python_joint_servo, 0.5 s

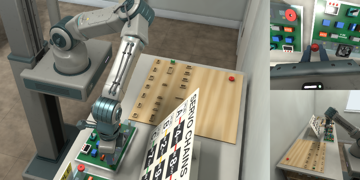R joints 10 58 -65 100 59 63 75, 385 -416 914, 0 0 -100, -17 98 0, 23. Torso joints 537. Base. Camera 653 -1046 1835, -21 71 -67, 96 28 0
arm.servo_j([0.178, 1.009, -1.128, 1.738, 1.028, 1.108, 1.311])
arm.gripper.move(0.023)
torso.move(0.537)
base.move(0.000, 0.000, 0.000)

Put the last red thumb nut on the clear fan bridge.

arm.servo_j([0.171, 0.996, -1.140, 1.738, 1.015, 1.120, 1.325])
arm.gripper.move(0.030)
